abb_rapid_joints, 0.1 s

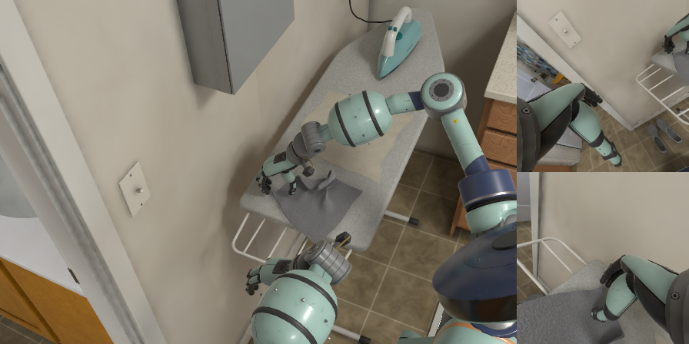R joints -52 131 38 96 96 -35 27, 618 -307 905, -4 -1 -100, 97 25 -4, 50, tips 15 14 124, 21 79 125, 4 80 126, -13 80 121. L joints 123 32 -90 126 -95 90 -85, 426 51 1062, 0 0 -100, -100 0 0, 96, tips 15 12 123, 21 -106 124, 4 -106 125, -13 -107 122. Torso joints 301. Camera 117 577 2097, 36 -57 -74, -89 -45 -8
T_ROB_R: MoveAbsJ [-52.4,131.3,38.1,95.6,96.5,-34.9,27.3], vmax, fine, tool0;
T_ROB_R: g_MoveTo 50.5;
T_ROB_R: Set_thumb [14.6,14.0,124.4];
T_ROB_R: Set_index [21.1,79.2,125.1];
T_ROB_R: Set_middle [4.3,79.7,125.8];
T_ROB_R: Set_ring [-12.8,79.5,121.4];
T_ROB_L: MoveAbsJ [122.7,31.5,-90.0,126.1,-95.0,90.5,-85.5], vmax, fine, tool0;
T_ROB_L: g_MoveTo 96.0;
T_ROB_L: Set_thumb [15.0,12.0,123.1];
T_ROB_L: Set_index [21.1,-105.6,124.2];
T_ROB_L: Set_middle [4.0,-106.2,125.3];
T_ROB_L: Set_ring [-12.6,-106.9,121.5];
Set_torso [301.3];

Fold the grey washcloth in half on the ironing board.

T_ROB_R: MoveAbsJ [-52.4,131.4,37.9,95.9,96.0,-34.6,27.9], vmax, fine, tool0;
T_ROB_R: g_MoveTo 50.6;
T_ROB_R: Set_thumb [14.6,13.5,124.3];
T_ROB_R: Set_index [21.1,79.3,125.1];
T_ROB_R: Set_middle [4.2,79.9,125.8];
T_ROB_R: Set_ring [-12.8,79.2,121.7];
